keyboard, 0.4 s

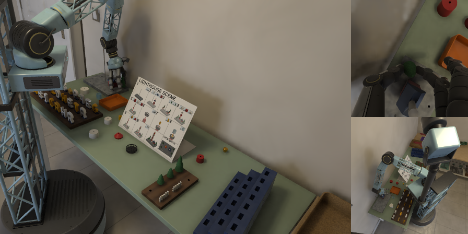R -292 886 1786, 32 94 -15, -30 -5 -95, 24, tips 0 -24 176, 30 94 176, 0 23 178, -30 98 175. Base. Camera 951, 4 54 84, 100 -8 0

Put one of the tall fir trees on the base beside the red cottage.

> d1 thumb 0 -7 2 middle 0 10 3
